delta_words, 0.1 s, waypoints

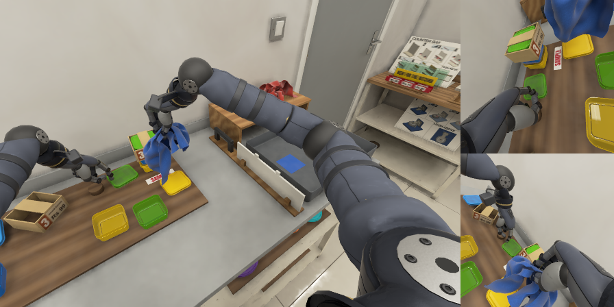R -192 343 496, -12 99 7, -86 -14 50, 0, tips 17 38 125, 22 54 127, 1 51 127, -12 47 122, -27 49 109. L -420 500 434, -7 97 -22, -28 -23 -93, 0, tips 33 -78 95, 29 -109 121, 5 -40 64, -10 -37 59, -22 -38 55. Base. Head -34 40. Camera 562, 0 64 77, 100 0 0

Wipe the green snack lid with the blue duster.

R left 1 open 1t504540477i495471486m504487493r500500500l499501500 L left 2 down 4 near 1 tipaway 0t500499499i500501500m500500501r500501501l500500500 B500500500 E501499
